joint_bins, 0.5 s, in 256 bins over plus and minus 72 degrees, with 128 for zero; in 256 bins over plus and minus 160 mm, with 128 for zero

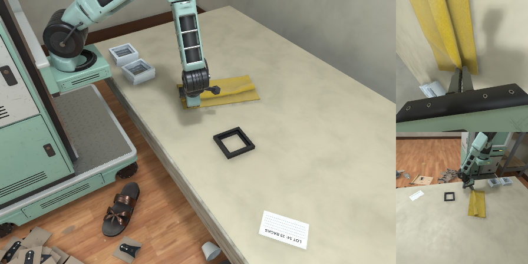R joints 26 53 -26 118 -114 -59 -85, 552 -316 40, 19 55 -81, -28 -76 -58, 4. Torso joints 223. Camera 101 -1101 781, 37 59 -72, 85 -53 0

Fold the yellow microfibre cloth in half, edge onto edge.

129 130 128 127 129 129 127 56 128
